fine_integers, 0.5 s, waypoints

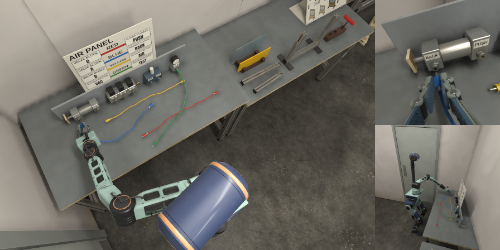R 650 392 69, 85 1 -52, 2 -100 1, 14. Base. Camera -42 223 1376, 30 -23 -93, -52 -85 4
65024,39209,6864,-27345,-294,-15391,1444,0,0,0

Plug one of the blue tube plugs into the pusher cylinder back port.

65299,39275,7064,-27489,-196,-15251,0,0,35,5
